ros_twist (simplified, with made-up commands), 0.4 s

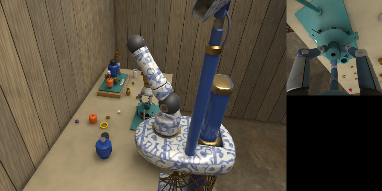R 203 -327 125, 0 2 -100, 51 -86 -1, 33, tips 0 -27 146, 21 12 146, -19 11 146. Base. Camera 94 875 1042, 9 -81 -57, -99 -14 3

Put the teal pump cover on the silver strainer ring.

twist: {linear: {x: -0.001, y: 0.000, z: -0.023}, angular: {x: 0.00, y: 0.00, z: 0.00}}
gripper: {position: 0.018}
thumb: {thumb_x: 0.000, thumb_y: 0.000, thumb_z: 0.000}
index: {index_x: 0.000, index_y: 0.000, index_z: 0.000}
middle: {middle_x: 0.000, middle_y: 0.000, middle_z: 0.000}
cmd_vel: {linear: {x: 0.000, y: 0.000}, angular: {z: 0.000}}
